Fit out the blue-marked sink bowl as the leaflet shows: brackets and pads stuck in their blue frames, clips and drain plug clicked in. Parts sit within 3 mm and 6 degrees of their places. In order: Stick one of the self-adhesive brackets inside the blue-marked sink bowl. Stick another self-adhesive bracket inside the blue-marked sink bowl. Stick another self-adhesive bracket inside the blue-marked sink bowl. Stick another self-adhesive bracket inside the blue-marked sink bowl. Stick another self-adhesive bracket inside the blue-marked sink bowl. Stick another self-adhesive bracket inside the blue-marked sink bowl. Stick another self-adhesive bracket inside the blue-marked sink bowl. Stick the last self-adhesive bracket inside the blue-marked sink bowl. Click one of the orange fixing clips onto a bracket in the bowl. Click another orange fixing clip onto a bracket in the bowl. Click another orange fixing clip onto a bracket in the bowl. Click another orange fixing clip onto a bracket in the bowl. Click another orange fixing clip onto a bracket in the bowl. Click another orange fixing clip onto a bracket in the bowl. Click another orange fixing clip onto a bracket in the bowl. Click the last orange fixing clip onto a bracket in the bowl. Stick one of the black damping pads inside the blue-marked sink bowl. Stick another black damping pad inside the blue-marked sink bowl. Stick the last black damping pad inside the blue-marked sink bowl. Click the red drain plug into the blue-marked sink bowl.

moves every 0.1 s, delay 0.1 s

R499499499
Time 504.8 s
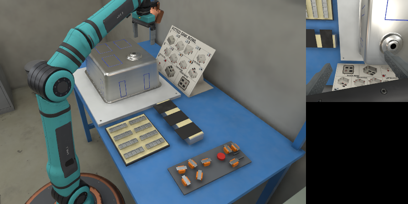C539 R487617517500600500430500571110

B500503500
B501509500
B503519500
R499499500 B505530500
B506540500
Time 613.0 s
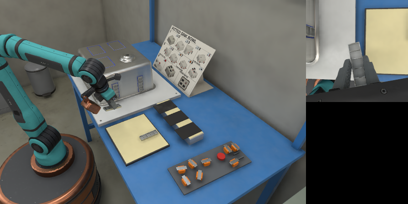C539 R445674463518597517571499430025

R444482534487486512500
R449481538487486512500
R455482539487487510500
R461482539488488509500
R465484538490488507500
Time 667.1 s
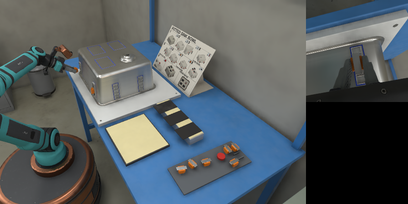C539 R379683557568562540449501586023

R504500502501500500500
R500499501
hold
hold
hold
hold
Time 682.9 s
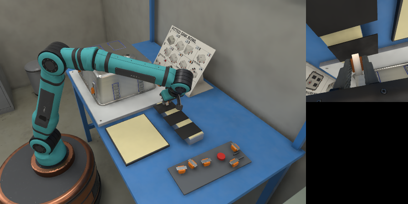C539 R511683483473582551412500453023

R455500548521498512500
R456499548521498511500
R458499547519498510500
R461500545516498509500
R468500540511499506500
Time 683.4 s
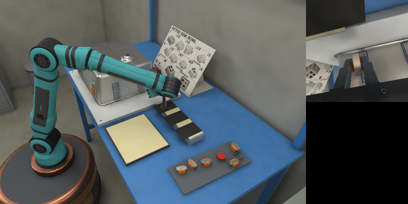C539 R492683504460558570413500450023

R475501534507499504500
R484501523503500502500
R489501515
R495500507
hold
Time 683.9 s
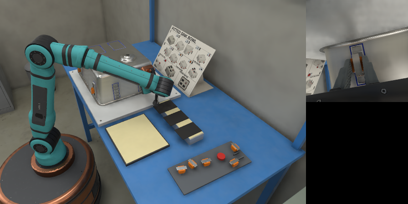C539 R485684514457553573413499450023

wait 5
R498499500
hold
hold
R497498501
R495498502
R495497502
hold
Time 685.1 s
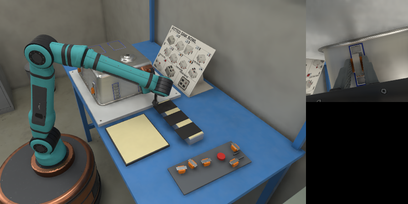C539 R484684515457553574413499450023

hold
hold
R498499501500500500506
R497499502
R496499504
R496498505
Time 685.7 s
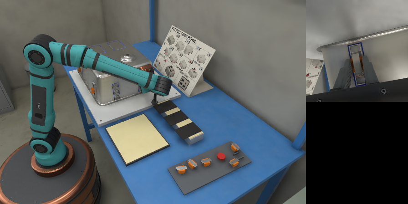C539 R483684516457553574413499450023

R496498505
R496498504
R496499504
R496499503
R496499503
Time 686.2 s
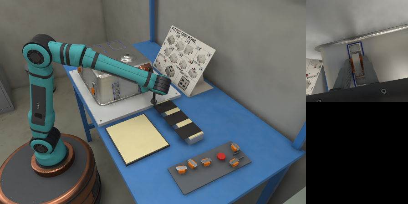C539 R483684517457553573413499450023

R496499503501499500500
hold
hold
R498499501
R498499501500500500514
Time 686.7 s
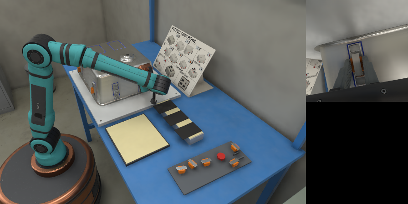C539 R482684517457552573414500450023

R498499501500500500513
hold
hold
hold
R500498497
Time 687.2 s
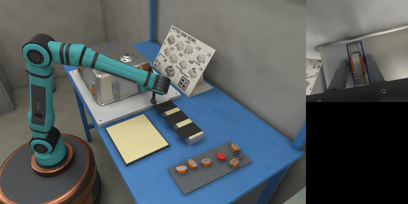C539 R482684518457552573414500450036

R502498493
R505498488
R507497485
R507497486
R505497489
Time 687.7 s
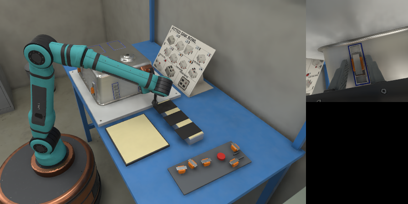C539 R485684513457552573414500450036

R502498494
hold
R499498500
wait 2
R502494494500500500503
R505490486499500499500
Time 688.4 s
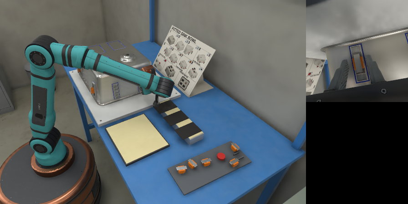C539 R486683511457552573414500450036

R511487473495500497497
R516489463490499494500
R521493453485498491500
R522499447483498490500
R522502445481498489500
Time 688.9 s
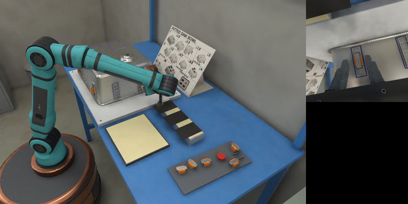C539 R493680497460564566414500448034

R521503444480498488500
R522502443480497487500
R524501440480498487500
R526501438480498487500
R527501438480498487500
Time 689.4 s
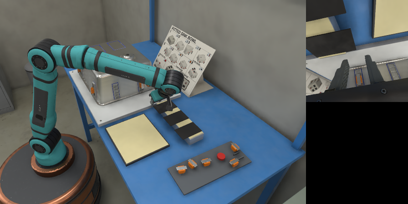C539 R504681471473586543416500446034

R526501438480498487500
R526501438480498487500
R526501437480498487500
R528500437480497486500
R529499438480497486500
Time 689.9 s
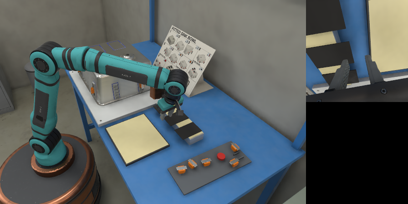C539 R517682441492599512418500443034

R529497438480497486500
R527497439480498486500
R526497440480498485500
R525497441481498485500
R525498443481498485500
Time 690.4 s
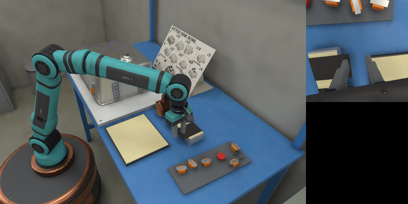C539 R529682416511598486420500440034

R524505447482498487500
R522514453484498488500
R516521465489498491500
R510524478493499494500
R505520490
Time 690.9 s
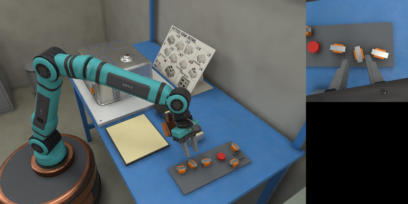C539 R539688395528589465422500438034

R502515496
hold
hold
hold
R499503500500500500495
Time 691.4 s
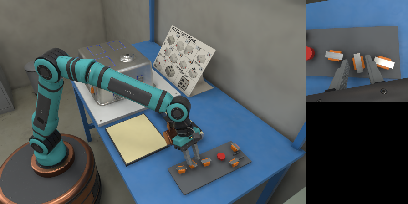C539 R540692394529588464422500438034

R499507499
R499510499
R498509500
R498507500
R498504500
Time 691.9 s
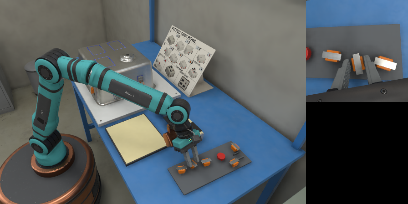C539 R540696393529589464422500438029

R499501500
hold
R499498501500500499471
hold
R498498500
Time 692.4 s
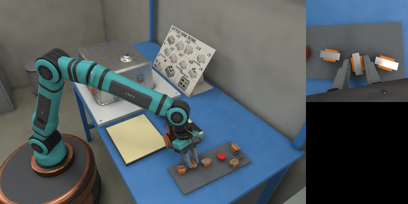C539 R540697394529588463422500438023

hold
hold
R499495500
R499490500
R499484500
R498482500
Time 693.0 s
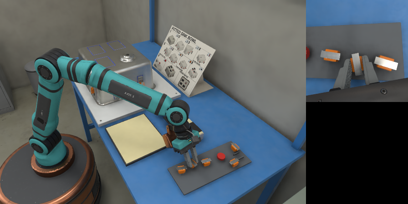C539 R540695393530588464422501438023

R499482499
R499486499
R499491500
R499495500
hold
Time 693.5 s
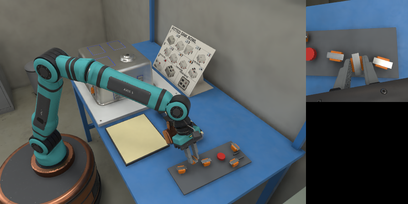C539 R540690393530588464422501438023

hold
hold
R498491502
R495484505501501501500
R485479517505501504500
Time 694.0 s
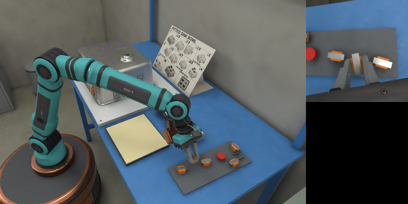C539 R540688394529588464422501438023

R473482530510502508500
R462490543514503511500
R457498550517503513500
R454505552518503514500
R453505551519503514500
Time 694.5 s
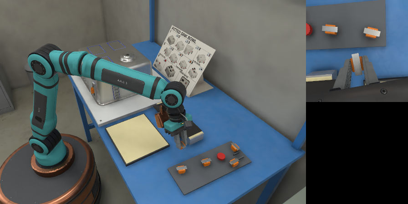C539 R523685414512598484419500442023

R452503550520503514500
R452500551520503514500
R454500552520503514500
R455501553520503513500
R455503554520504513500
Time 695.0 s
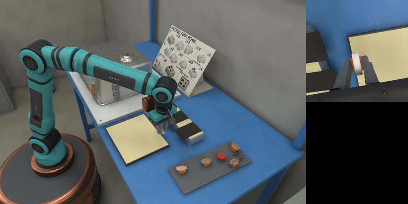C539 R504686434493599510416500445023

R455504556520505513500
R455504558520505512500
R456504558520505512500
R456502557520504511500
R457501554520504512500
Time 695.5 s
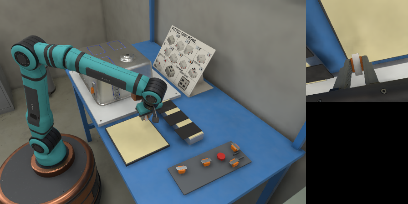C539 R483688462477588541412499452023

R457498551521502511500
R457496546521501511500
R456493542521500511500
R457490539521499511500
R458489538519498511500
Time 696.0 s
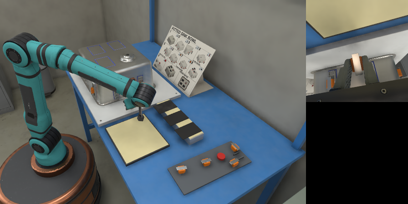C539 R466686479465569564412499453023

R460489538517497509500
R465493535512498507500
R473496530508498504500
R482498522
R489499515502500501500
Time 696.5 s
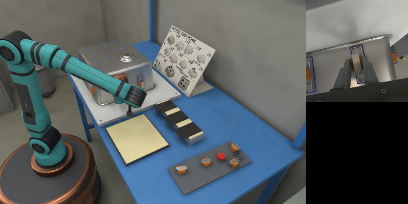C539 R453684494457553573414500450023

hold
hold
hold
R498498502
R498497503
R497497503
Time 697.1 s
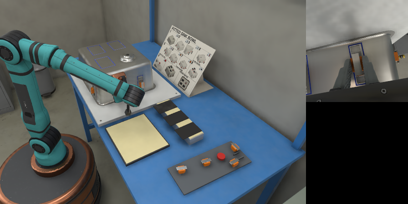C539 R452684496457552574413499450023

R498498501
hold
R499499500500499500500
hold
hold
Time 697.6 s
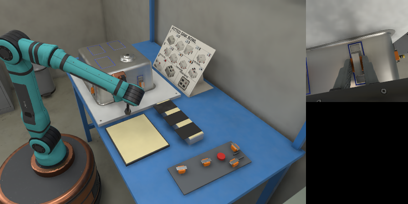C539 R451683497457552573414499449023

R498499501500500500506
R498499502
R497500503
R496500504
R496500505
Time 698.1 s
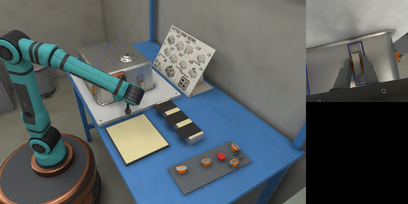C539 R451684498457552573414499449023

R496499505
R497499504
R497499503
R498499503
hold
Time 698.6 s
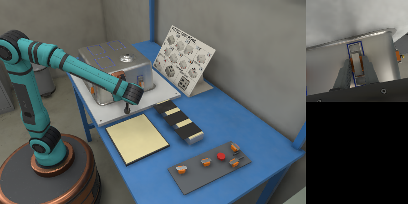C539 R450684499457553573414499449024

hold
R498499502500500500514
R498499502500500500513
hold
hold
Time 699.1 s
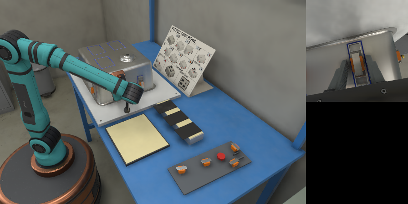C539 R450684499456553573414499449037

R500499498
R502499495
R504498491
R506498486
R506497485
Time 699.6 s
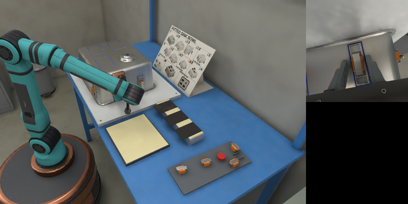C539 R452684496457553573414499449037

R506498487
R504498492
R502499496
hold
hold
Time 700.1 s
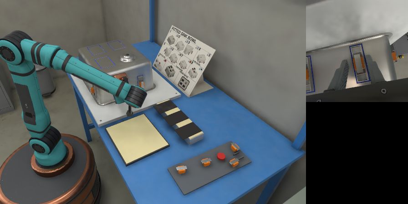C539 R454683493456553573414499449037

hold
R503495495500501500503
R509491489500502500500
R521489480499506499495
R533490474498510499500
R545496469497516498500
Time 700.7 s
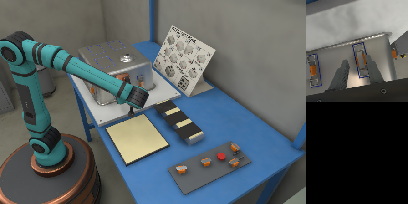C539 R460680487461554575411499455035

R552501465497519498500
R555504464497521499500
R555503463498522499500
R554501462498522499500
R554499461499521499500
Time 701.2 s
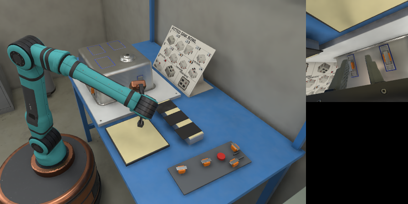C539 R485682471486557581401499484035

R553497459499520499500
R552496458500520499500
R551495456500520499500
R550495456501520499500
R552497457501519499500
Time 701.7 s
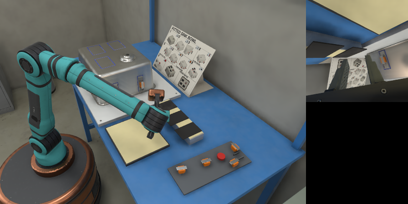C539 R509680452511557581401499514035

R553498458501519499500
R554499459500520499500
R554499458500521499500
R553499458500521499500
R553499457500521499500
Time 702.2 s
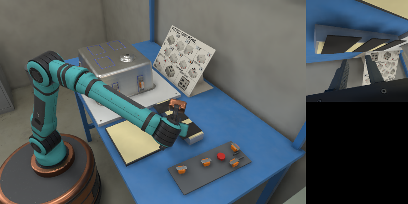C539 R533680433535557575410499543035

R552499457500521499500
R551499457499521499500
R550498456499522499500
R551498456500522499500
R552497456500522498500
